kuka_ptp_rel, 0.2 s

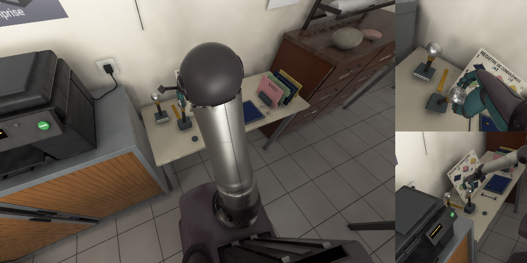R joints -25 27 -21 103 18 16 -7, 596 76 211, 0 1 -100, 100 1 0, 41, tips 15 17 124, 24 73 125, 7 74 125, -10 43 55, -22 41 51. Torso joints 623. Camera 11 137 777, 55 -14 -82, -24 -97 0

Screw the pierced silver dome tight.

PTP_REL {A1 -11.60, A2 3.66, A3 -12.51, A4 -0.61, A5 -1.99, A6 2.39, A7 14.31}
GRIP(26.6)
